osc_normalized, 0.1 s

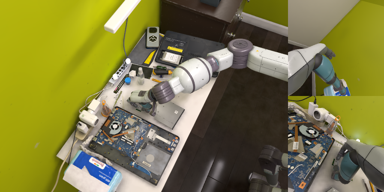R 886 97 750, 0 0 -100, 100 1 0, 11, tips 24 35 133, 26 79 135, 8 54 84. L 630 605 1034, 95 -22 -22, -20 -97 12, 119, tips 21 13 152, 30 -130 154, 6 -130 154. Camera 555 599 1948, 25 -42 -87, -88 -48 -2

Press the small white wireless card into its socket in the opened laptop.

[0.000, 0.000, 0.024, 0.000, 0.000, 0.000, 0.87, 0.000, 0.007, -0.001, -0.001, -0.008, -0.001, 0.000, 0.000, 0.000, 0.000, 0.000, 0.000, 0.000, 0.000, 0.000, -1.00, 0.000, 0.000, 0.000, 0.000, 0.000, 0.000, 0.000, 0.000, 0.000]
